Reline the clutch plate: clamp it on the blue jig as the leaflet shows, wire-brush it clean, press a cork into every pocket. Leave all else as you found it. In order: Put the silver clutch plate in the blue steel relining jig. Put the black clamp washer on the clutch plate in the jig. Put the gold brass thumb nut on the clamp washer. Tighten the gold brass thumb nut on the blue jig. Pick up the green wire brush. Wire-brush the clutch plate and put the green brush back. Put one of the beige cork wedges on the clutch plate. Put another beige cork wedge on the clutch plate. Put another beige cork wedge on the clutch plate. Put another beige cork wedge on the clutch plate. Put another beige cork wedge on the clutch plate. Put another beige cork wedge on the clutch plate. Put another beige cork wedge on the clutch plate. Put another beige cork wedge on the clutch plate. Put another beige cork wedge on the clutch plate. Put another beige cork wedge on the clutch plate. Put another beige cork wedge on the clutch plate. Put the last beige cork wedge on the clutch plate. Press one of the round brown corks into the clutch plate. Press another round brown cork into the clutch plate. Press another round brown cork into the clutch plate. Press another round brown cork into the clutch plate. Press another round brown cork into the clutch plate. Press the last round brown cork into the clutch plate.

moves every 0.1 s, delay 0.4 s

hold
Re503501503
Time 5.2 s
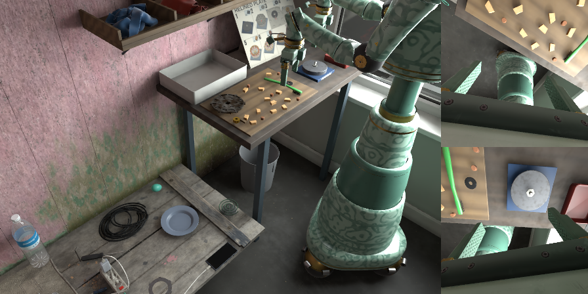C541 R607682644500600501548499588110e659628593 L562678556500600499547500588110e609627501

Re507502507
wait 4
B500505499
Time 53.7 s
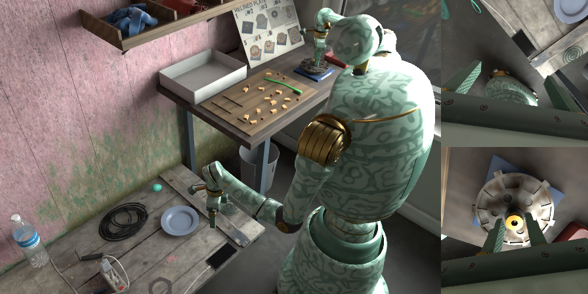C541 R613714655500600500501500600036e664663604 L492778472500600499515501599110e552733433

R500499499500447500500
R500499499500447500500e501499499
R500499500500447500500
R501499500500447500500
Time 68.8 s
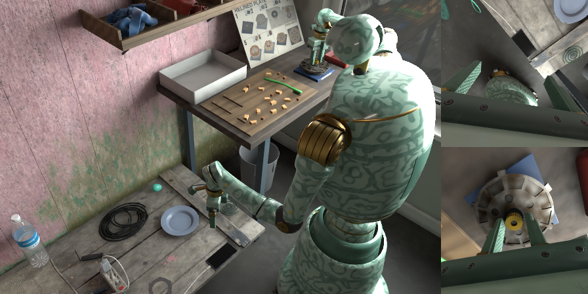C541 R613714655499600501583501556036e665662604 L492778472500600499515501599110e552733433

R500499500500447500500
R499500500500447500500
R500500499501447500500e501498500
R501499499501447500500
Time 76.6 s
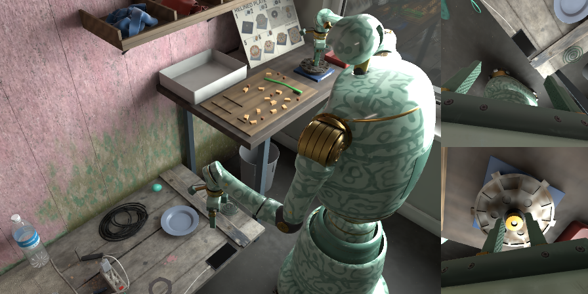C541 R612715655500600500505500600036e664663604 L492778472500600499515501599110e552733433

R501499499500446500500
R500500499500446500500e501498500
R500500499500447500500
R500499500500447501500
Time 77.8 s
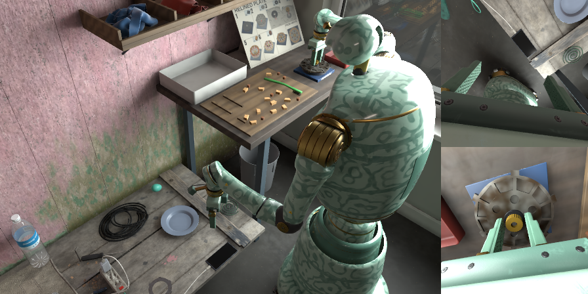C541 R612715655500600501433501425036e664666604 L492778472500600499515501599110e552733433

hold
R500500500500500500482
hold
hold
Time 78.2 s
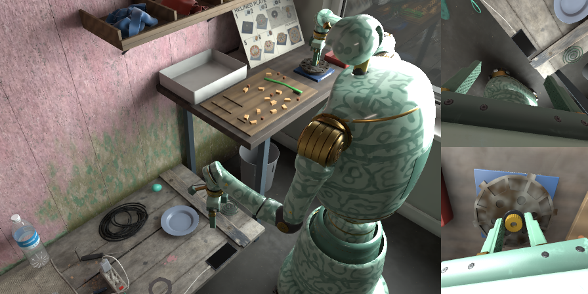C541 R612715654500600500454501411036e664666604 L492778472500600499515501599110e552733433

hold
R500500499500503500500
R500500499500516500500
R500500499500531500500
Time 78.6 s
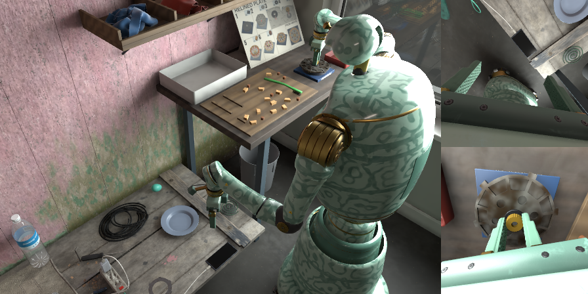C541 R613715655500600501454501411027e663667604 L493778472500600499515501599110e552733433

R500500499500544500500
R500500500500551500500
R500500500500553500500
R500500501500553500500
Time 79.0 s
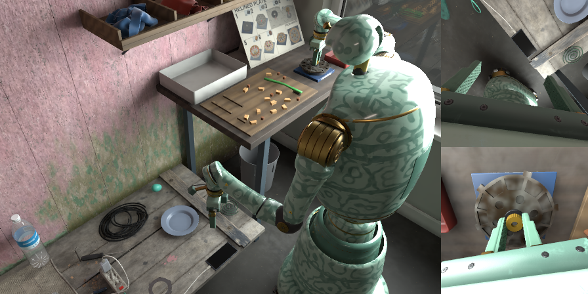C541 R613715655500600501439501421027e664666604 L493778472500600499515501599110e552733433

R500500501500553500500
R500500501500554500500
R501500501500554500500
R501500501500553500500
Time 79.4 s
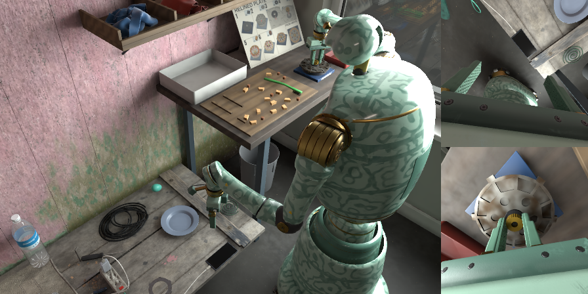C541 R612715655500600500401500486027e663666604 L493778472500600499515501599110e552733433

R502500501500553500500
R502500501499554500500
R502500501499554500500
R503500501500554499500
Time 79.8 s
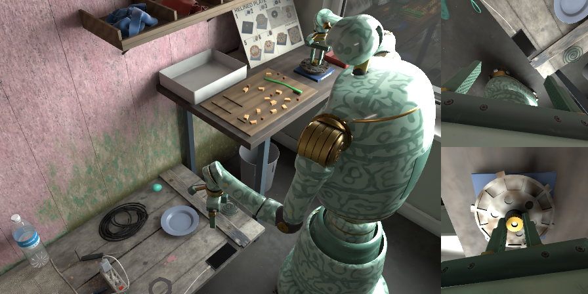C541 R612715655500600500423500563027e663665604 L492778472500600499515501599110e552733433

R503500501500553499500
R503500500499553499500
R503500500499554499500
R503500499499554500500
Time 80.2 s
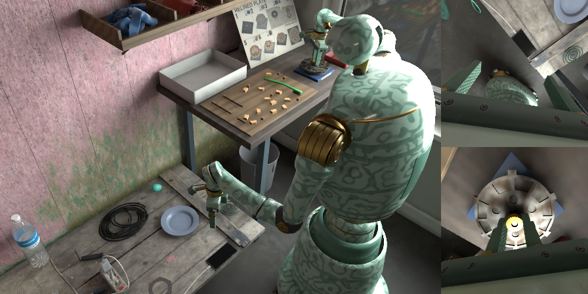C541 R612715655499600500494500600027e664664604 L492778472500600499515501599110e552733433

R503500499500553500500
R503500499499553499500
R503500498499554499500
R502500499500555500500
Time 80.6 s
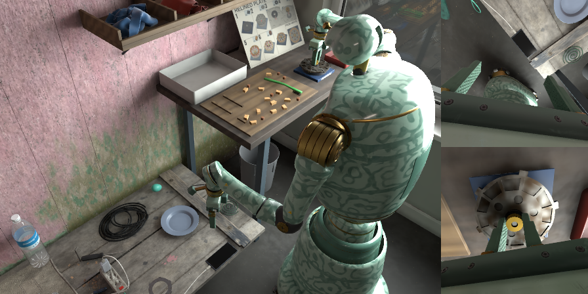C541 R612715655499600500569500572027e664663604 L492778472500600499515501599110e552733433

R503500501500554500500e502494500
R503500501500554500500
R503499500500555499500
R503499499500552499500
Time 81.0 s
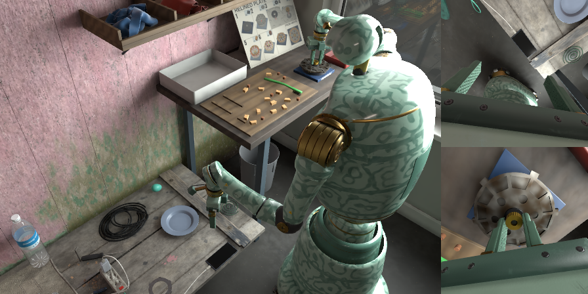C541 R612715654500600500600500498027e664663604 L492778472500600499515501599110e552733433

R503500500500540500500
R503499499500527500500
R503499499500515499500
hold
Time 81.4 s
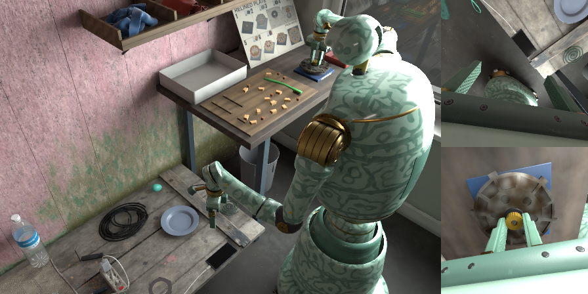C541 R612715654500600500567500425027e664661604 L492778472500600499515501599110e552733433

hold
R503499499500500500515
R503499499500500500509
hold
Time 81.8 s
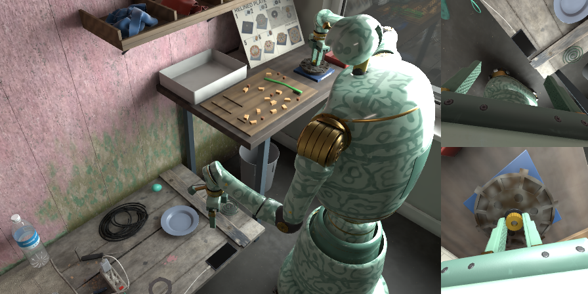C541 R612715655500600501537501407027e665661604 L492778472500600499515501599110e552733433

R500500499
R500499499
R499490497500498500500
R496482494500494500496
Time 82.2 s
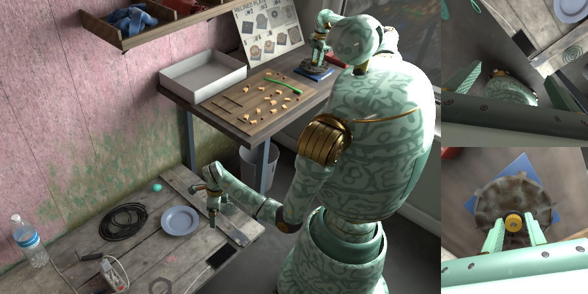C541 R613715654499600501537501407036e665661604 L493778472500600499515501599110e552733433

R490482482500483500500
R484483469500472500500
R482492466499466500500
R481501468499464499500
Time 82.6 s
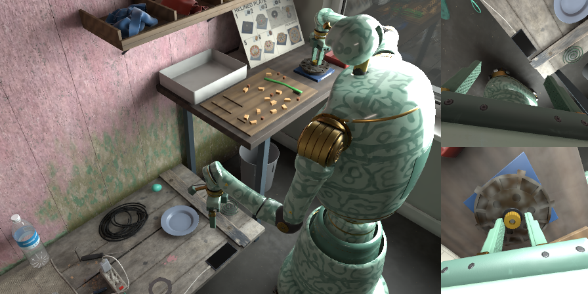C541 R612713654500600501539501408034e665660604 L493778472500600499515501599110e552733433

R482503469499463500500
R483501469499462500500
R483501469500462500500
R483503470500462500500
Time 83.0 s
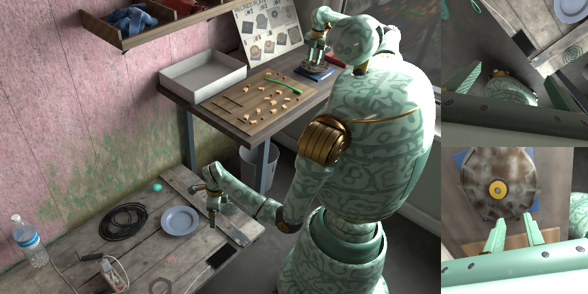C541 R605708641500600501574501433032e667659603 L492778472500600499515501599110e552733433

R483502470499463500500
R483502470499463500500
R482502468499463500500
R481502467499463500500
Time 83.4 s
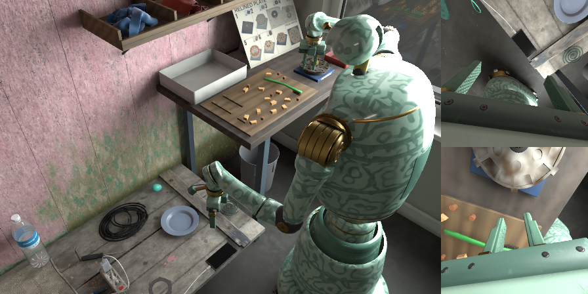C541 R597709628500600501599500485032e666660603 L492778472500600499515501599110e552733433

R482504468500467500500
R483507470500473500500
R488511479499483500500
R494513489499492500500
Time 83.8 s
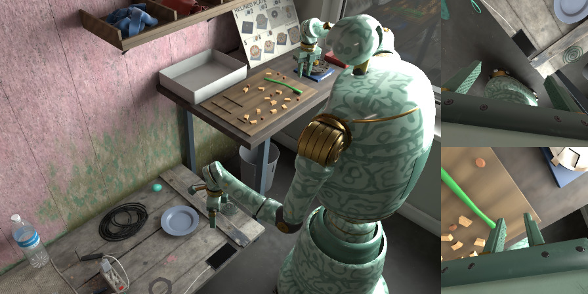C541 R590710614500600500591500542032e662662605 L492778472500600499515501599110e552733433

R498508495
R500502498
hold
hold
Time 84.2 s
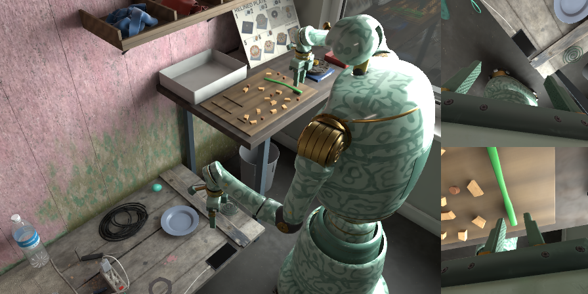C541 R583714603500600500570500571032e655666606 L492778472500600499515501599110e552733433

hold
hold
R500500500
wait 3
R501504499
R500508498
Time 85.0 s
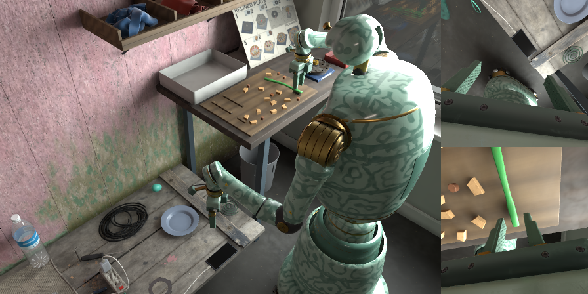C541 R583715603500600500570500572032e655667606 L492778472500600499515501599110e552733433

R500511499500500501500
R500512499
R501510499
R500507500
R500503500
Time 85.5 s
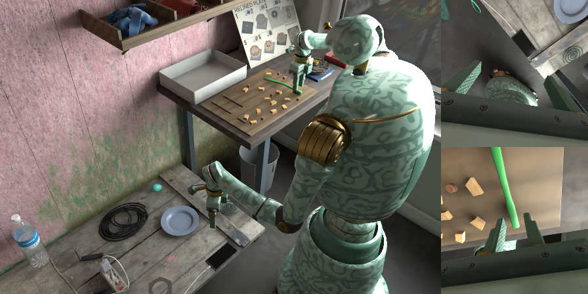C541 R583717602500600500570500572032e655668606 L492778472500600499515501599110e552733433

hold
R501500500
R501500500501500500468
R500500499
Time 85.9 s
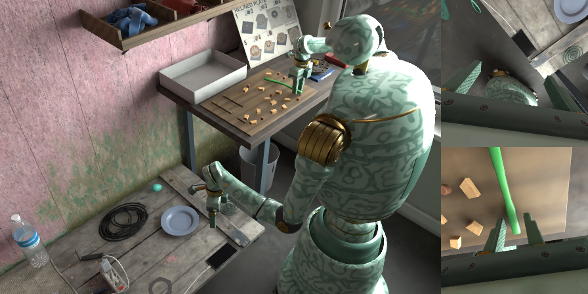C541 R583722602500600500570501572032e655669606 L492778472500600499515501599110e552733433

hold
hold
hold
hold
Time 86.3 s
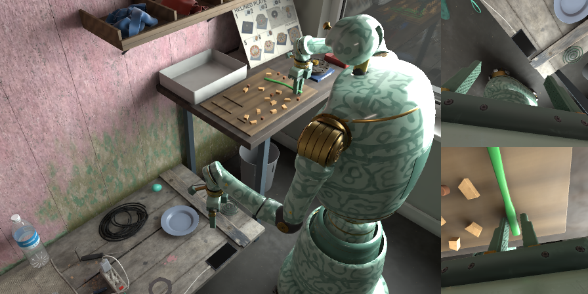C541 R583722602500600501570500572012e655669606 L492778472500600499515501599110e552733433

R500488500
R501476501
R504465505500499500500
R508460511500498500500
R516468525499496500500
R525482538499493499500
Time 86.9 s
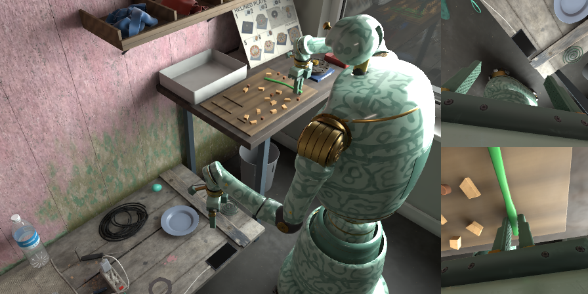C541 R583720602500600501570500572013e655669606 L492778472500600499515501599110e552733433

R530493545500492500500
R531498546501491500500
R531499546501490500500
R531500547501490500500
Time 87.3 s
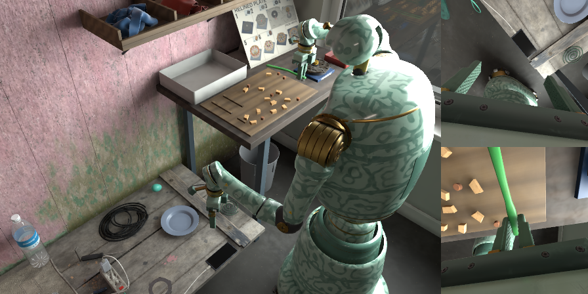C541 R587705608499600500567500574013e658663606 L492778472500600499515501599110e552733433

R531500547501490500500
R531500547501491500500
R530500547502492500500
R529504544502493499500
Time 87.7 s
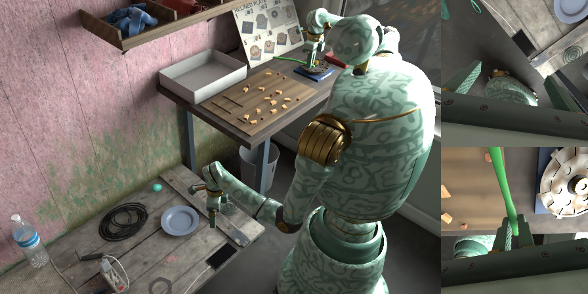C541 R600704628499600499556501583013e667660603 L492778472500600499515501599110e552733433

R523512535502495499500
R516520525501497500500
R509521514501498500500
R504518505e500501500
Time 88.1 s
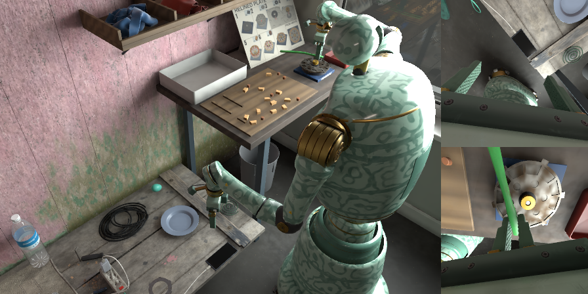C541 R614704649499600499543501590013e668660603 L492778472500600499515501599110e552733433

R500512501
R500506500
hold
hold
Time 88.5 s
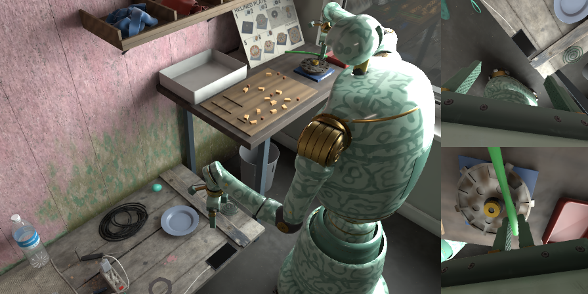C541 R621711661500600499538501592013e665663604 L492778472500600499515501599110e552733433

R492501507500493500500
R484501513500485500500
R478501511501482500500
R476501507501482500500
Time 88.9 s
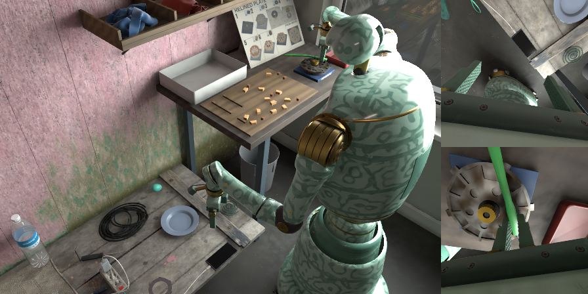C541 R622715661500600500538500593013e665663604 L492778472500600499515501599110e552733433

R474501503500482500500
R473501499500482500500
R475501492501482500500
R477501484500482500500
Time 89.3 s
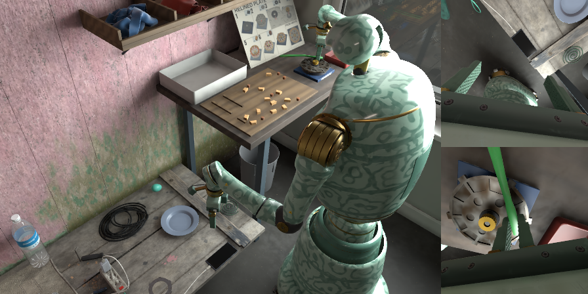C541 R616715665500600500521500598013e657665606 L492778472500600499515501599110e552733433

R483501477500482500500
R489501473500482500500
R497501471499482500500
R503501471498482501500
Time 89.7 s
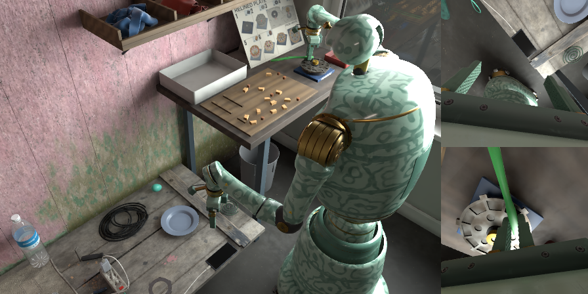C541 R605715665500600500493500600013e648667607 L492778472500600499515501599110e552733433

R511501473499482500500
R517501475499482500500
R523501480499482500500
R527502487499482500500
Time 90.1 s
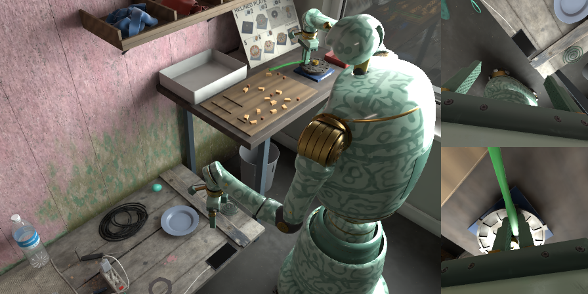C541 R599715654500600501467499594013e654667606 L492778472500600499515501599110e552733433

R528502495499482500500
R528502503499482499500
R525502511500482500500
R521502517500483500500
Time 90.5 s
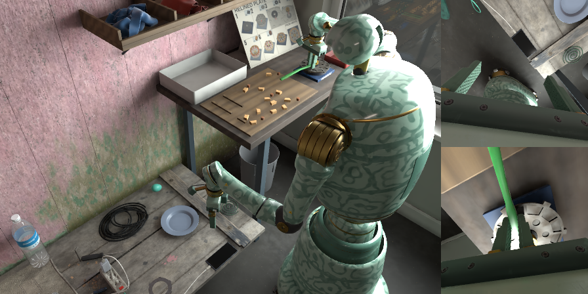C541 R606714644500600501442499582013e666664603 L492778472500600499515501599110e552733433

R517502521500483500500
R513502522500482500500
R508502524500482500500
R502502522501485500500
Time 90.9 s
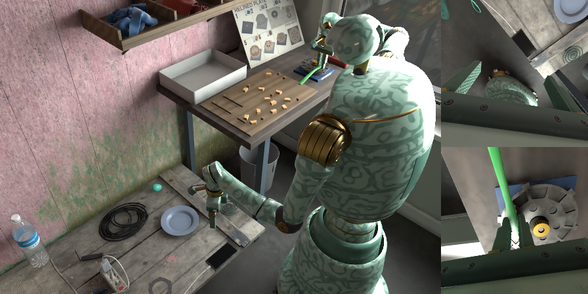C541 R617714645500600500422499562013e674659599 L492778472500600499515501599110e552733433

R500502504501497500500
R499502486501511500500
R496502477500517500500
R491502476499518500500
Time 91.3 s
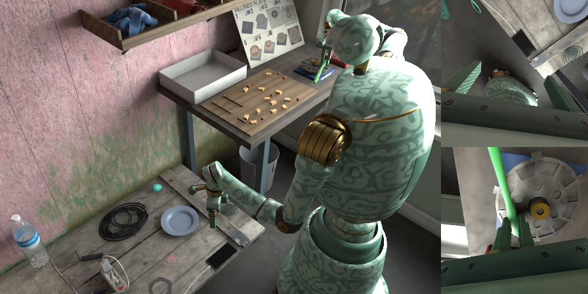C541 R623714654500600499408500539013e672661601 L493778472500600499515501599110e552733433

R486502478499518500500
R482502480499518500500
R477502485499517500500
R472502492499518500500
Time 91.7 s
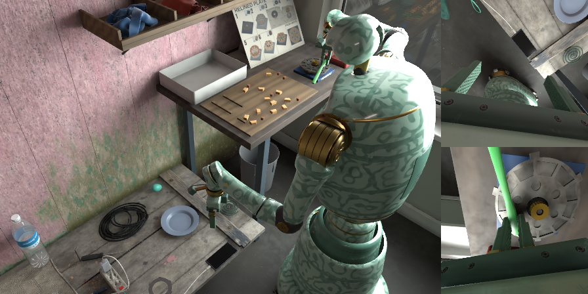C541 R622714651500600501412499548013e674660600 L493778472500600499515501599110e552733433

R471501501499518500500
R472501508500518500500e473511511
R476501515500518500500
R480501521500518501500
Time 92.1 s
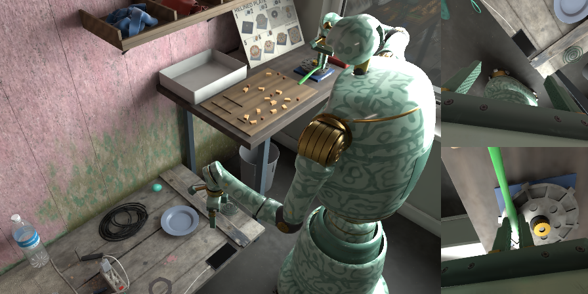C541 R615714643500600501428499569013e673660600 L493778472500600499515501599110e552733433

R487501525501518501500
R493501528501518500500
R500501529501518500500
R507501528501518500500
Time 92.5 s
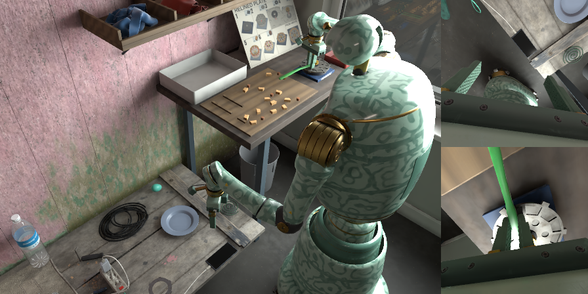C541 R603715646501600500450501587013e662665605 L493778472500600499515501599110e552733433

R515501524501518500500
R521501519501518500500
R525501511501518500500
R528501504500518499500
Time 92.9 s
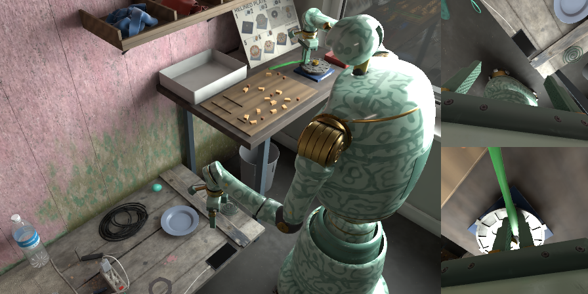C541 R600715658500600500475500597013e650667607 L492778472500600499515501599110e552733433

R527501498500518500500
R525501495500518500500
R523502490500518500500
R519502487499517500500
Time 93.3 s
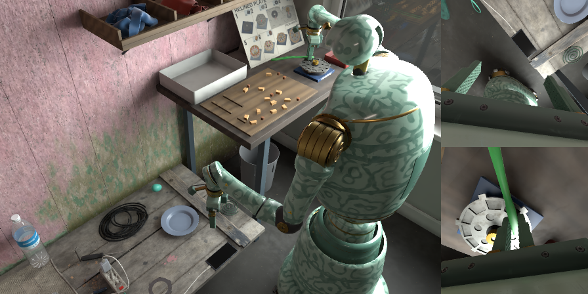C541 R608715666500600500502500600013e650667607 L492778472500600499515501599110e552733433

R512502490499510500500
hold
hold
R501502499500501500500
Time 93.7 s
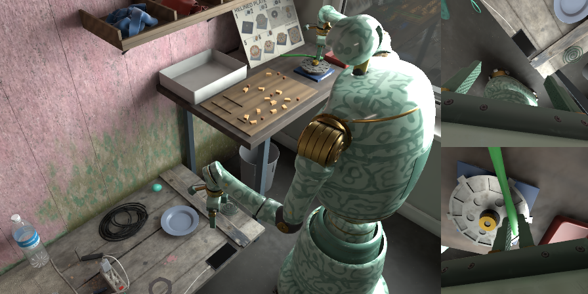C541 R618715664500600501529499596013e661664605 L492778472500600499515501599110e552733433

hold
hold
R492502507500492500500
R484502513500485500500
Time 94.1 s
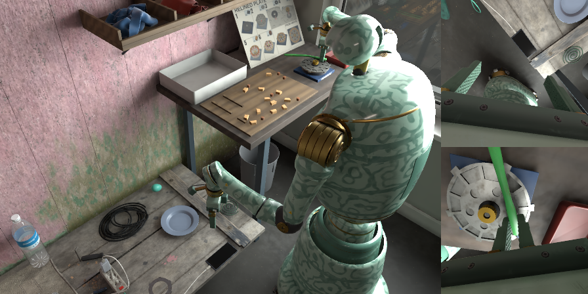C541 R621715662500600500537500593013e665663604 L492778472500600499515501599110e552733433

R478501512500483500500
R476501507501482500500
R475501503501482500500
R474501499500482500500
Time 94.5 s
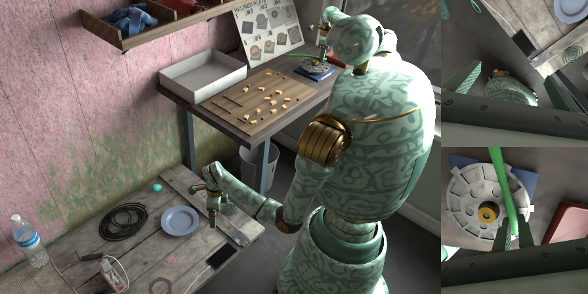C541 R620715662500600500534500594013e663664604 L493778472500600499515501599110e552733433

R474501492500482500500
R476501485501482500500
R482501478500482501500
R489501473499482501500
